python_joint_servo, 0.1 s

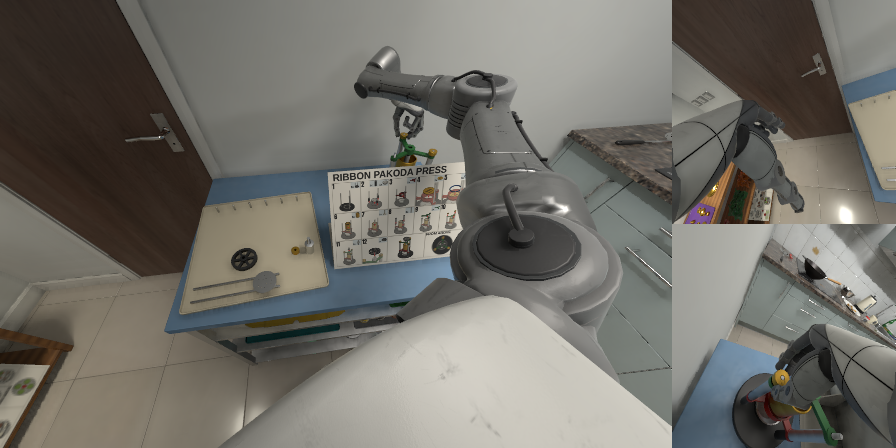R joints 67 70 -70 62 70 -110 137, 607 -688 223, 0 0 -100, -71 -70 0, 23, tips 15 30 134, 25 69 135, 7 69 135, -10 45 61. L joints 62 69 -19 124 75 -106 57, 585 314 464, 0 0 -100, -100 0 0, 104, tips 9 10 133, 25 -112 135, 7 -113 135, -11 -113 131. Torso joints 748. Base. Head -35 50. Camera 120 -44 641, 52 -37 -77, -57 -82 0
right.servo_j([1.161, 1.224, -1.224, 1.076, 1.228, -1.920, 2.399])
right.gripper.move(0.023)
right.move_thumb(0.015, 0.030, 0.134)
right.move_index(0.025, 0.069, 0.135)
right.move_middle(0.007, 0.069, 0.135)
right.move_ring(-0.010, 0.045, 0.061)
left.servo_j([1.080, 1.212, -0.331, 2.169, 1.312, -1.853, 0.993])
left.gripper.move(0.104)
left.move_thumb(0.009, 0.010, 0.133)
left.move_index(0.025, -0.112, 0.135)
left.move_middle(0.007, -0.113, 0.135)
left.move_ring(-0.011, -0.113, 0.131)
torso.move(0.748)
base.move(0.000, 0.000, 0.000)
head.move(-0.611, 0.879)

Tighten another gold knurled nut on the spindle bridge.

right.servo_j([1.163, 1.217, -1.227, 1.065, 1.225, -1.927, 2.402])
right.gripper.move(0.025)
right.move_thumb(0.015, 0.029, 0.134)
right.move_index(0.025, 0.072, 0.135)
right.move_middle(0.007, 0.070, 0.134)
right.move_ring(-0.011, 0.046, 0.061)
left.servo_j([1.080, 1.213, -0.328, 2.170, 1.315, -1.854, 0.994])
base.move(0.000, 0.000, 0.001)
head.move(-0.609, 0.879)
